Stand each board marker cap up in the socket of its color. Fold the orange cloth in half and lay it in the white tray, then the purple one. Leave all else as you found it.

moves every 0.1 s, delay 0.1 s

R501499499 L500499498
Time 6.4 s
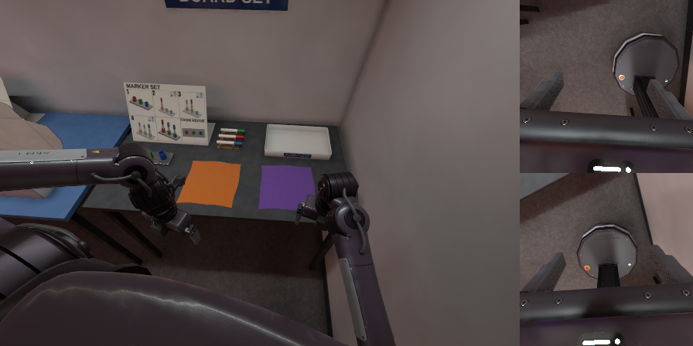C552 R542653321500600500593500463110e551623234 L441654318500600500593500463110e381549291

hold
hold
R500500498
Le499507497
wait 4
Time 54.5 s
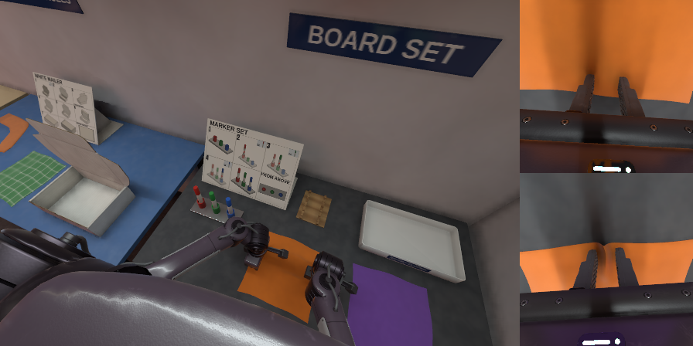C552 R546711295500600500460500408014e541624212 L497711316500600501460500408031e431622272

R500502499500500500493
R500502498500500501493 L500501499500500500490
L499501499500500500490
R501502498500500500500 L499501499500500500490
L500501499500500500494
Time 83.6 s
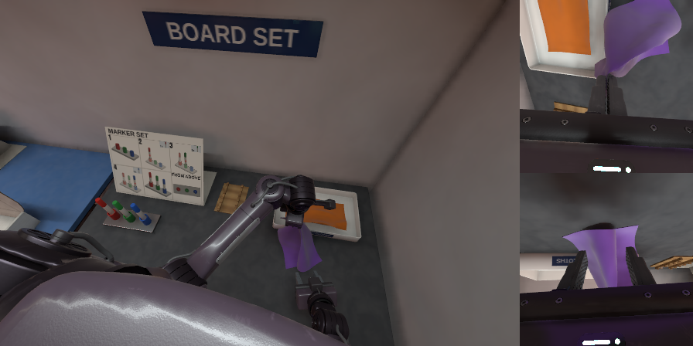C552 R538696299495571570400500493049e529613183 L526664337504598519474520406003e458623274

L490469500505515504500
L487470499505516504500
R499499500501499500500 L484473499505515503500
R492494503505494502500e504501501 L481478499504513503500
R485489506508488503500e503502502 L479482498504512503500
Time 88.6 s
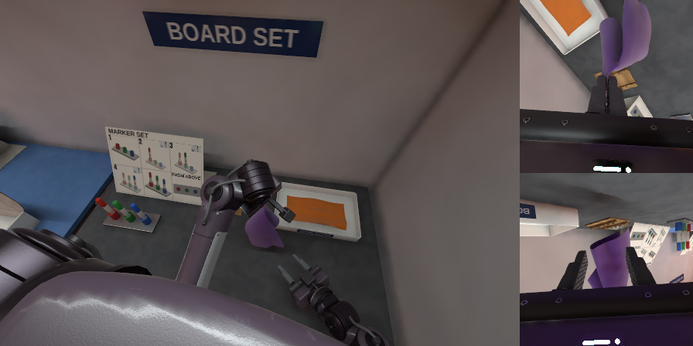C552 R521683306448541575418500443049e542619190 L500638335506594534426527438003e458624252

hold
hold
hold
hold
hold
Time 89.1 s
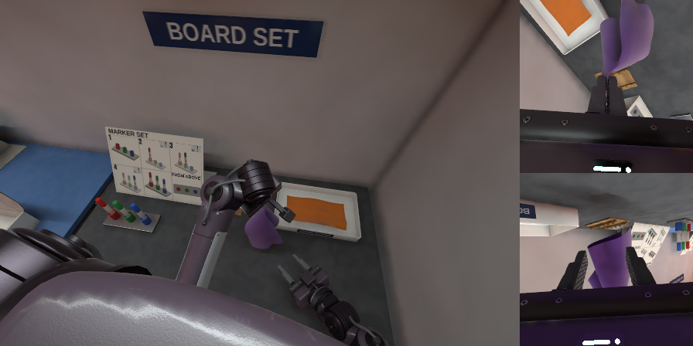C552 R521683306448541575418500443049e542619190 L500638335506594534426527438003e458624252

hold
hold
hold
hold
hold
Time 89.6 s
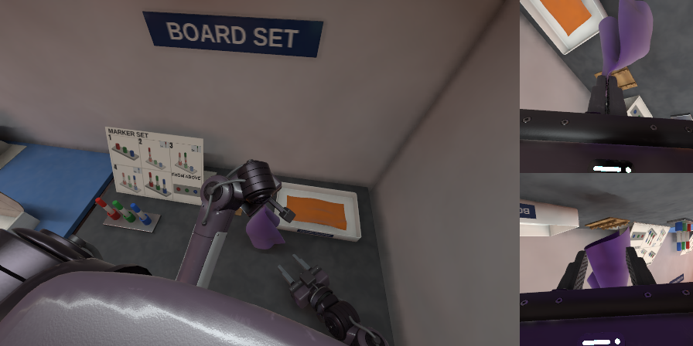C552 R521683306448541575418500443049e542619190 L500638335506594534426527438003e458624252

hold
hold
hold
hold
hold
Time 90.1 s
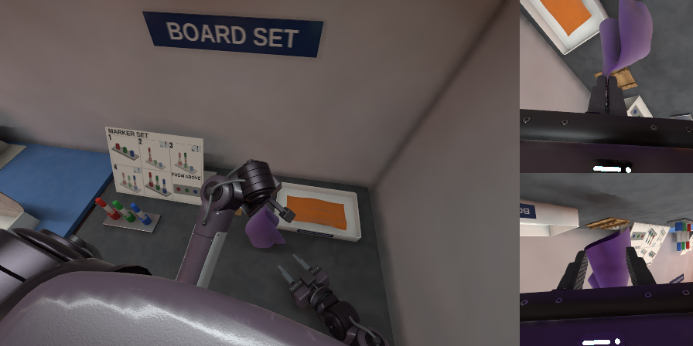C552 R521683306448541575418500443049e542619190 L500638335506594534426527438003e458624252

hold
hold
hold
hold
hold
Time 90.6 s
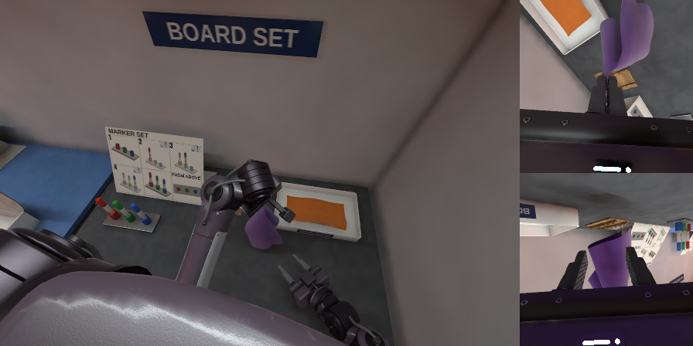C552 R521683306448541575418500443049e542619190 L500638335506594534426527438003e458624252

hold
hold
hold
hold
hold
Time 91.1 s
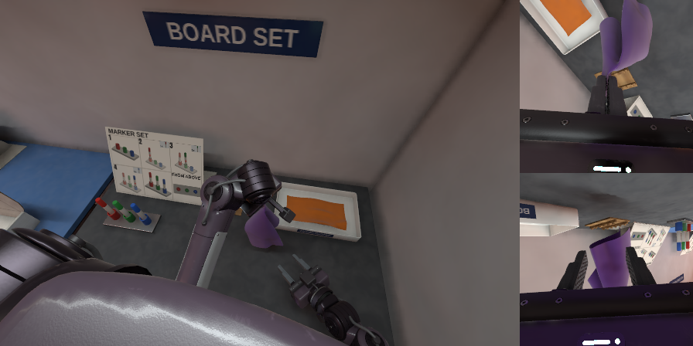C552 R521683306448541575418500443049e542619190 L500638335506594534426527438003e458624252

hold
R502497507500493500488
R504495514500485500500e524512531
R507493519500481500500e527513544
R507492520500480500500
